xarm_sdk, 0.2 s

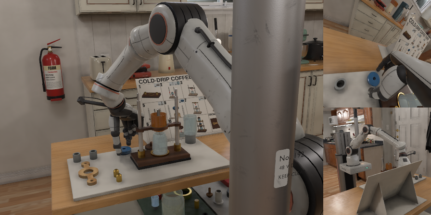R 809 110 44, 0 0 -100, 81 -59 0, 46, tips 22 20 177, 22 112 178, 9 62 106, -14 57 94, -30 56 84. Camera -254 313 466, 92 -31 -25, -33 -94 -4
arm.set_servo_cartesian([808.7, 109.5, 44.3, -180.0, 0.2, 54.0])
arm.set_gripper_position(285)
arm.move_thumb(21.5, 20.2, 176.7)
arm.move_index(21.8, 112.3, 178.0)
arm.move_middle(9.0, 62.1, 105.5)
arm.move_ring(-13.9, 57.1, 93.7)
arm.move_little(-30.1, 55.5, 84.3)

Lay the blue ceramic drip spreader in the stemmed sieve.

arm.set_servo_cartesian([809.7, 110.3, 35.1, -180.0, 0.2, 54.0])
arm.set_gripper_position(248)
arm.move_thumb(21.5, 23.4, 176.7)
arm.move_index(21.8, 107.3, 178.0)
arm.move_middle(8.3, 61.5, 104.8)
arm.move_ring(-14.0, 56.9, 93.1)
arm.move_little(-30.5, 55.4, 84.5)
